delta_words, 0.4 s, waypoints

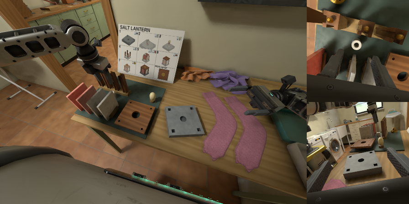R 348 319 261, -100 2 -4, -4 0 100, 110. L -235 326 392, 4 99 13, 94 0 -34, 55. Base. Head 14 52. Camera 470, 0 79 62, 100 0 0

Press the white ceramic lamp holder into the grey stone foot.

L down 104 away 6 tipaway 0 B500500500
